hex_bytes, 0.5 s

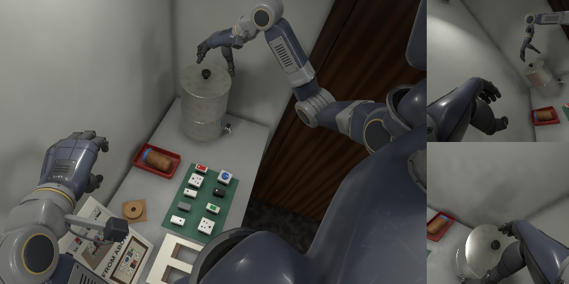R 58 549 691, -1 100 0, -88 -1 47, 96, tips 15 -12 123, 21 105 124, 4 107 126, -13 107 122, -28 102 104. L -179 466 268, 0 87 50, 0 50 -87, 43, tips 15 -18 124, 21 -76 125, 4 -76 126, -12 -77 122, -27 -79 109. Base. Camera 1638, 7 81 58, 100 -9 0

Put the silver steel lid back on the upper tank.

9CC5528048008008000008008008008008008008008008008008008008008008008008008008008008008C6800800800800800800800800800800800800800800800800800800
